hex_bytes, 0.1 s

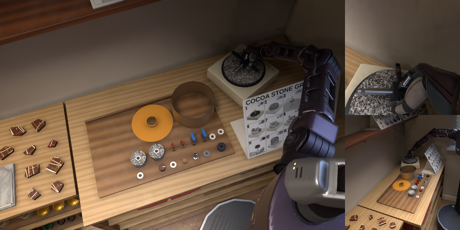R 269 1017 817, -30 95 -5, -20 -2 98, 39, tips 12 4 104, 12 74 105, 5 37 60, -8 34 53, -18 33 47. Base. Camera 1156, -6 88 47, 100 7 0

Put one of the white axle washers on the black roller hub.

8188067B080080080087C800800800800800800800800800800800800800800800800800800
